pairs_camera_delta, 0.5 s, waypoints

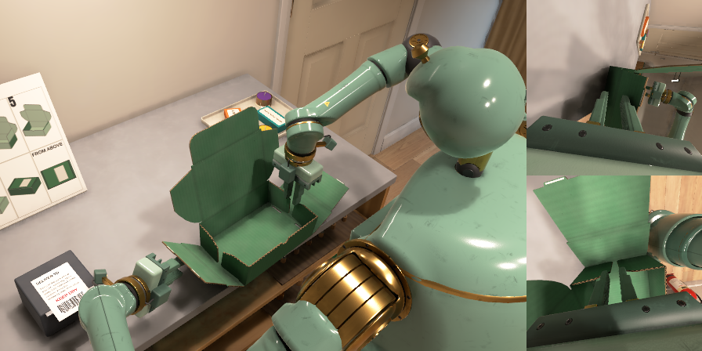R 69 49 1269, -8 74 67, 71 52 -48, 18. L -176 189 1097, 49 -21 85, 34 -85 -41, 23. Base. Camera 954, 8 -74 -67

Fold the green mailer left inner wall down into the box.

R: position x=+0 y=+5 z=+6 rotation rx=-0.2 ry=+0.0 rz=-0.2 grip=+2 | L: position x=+41 y=-58 z=+25 rotation rx=+1.9 ry=+1.9 rz=-1.4 grip=+47 | base forward=+0 left=+0 turn_left=+0.0
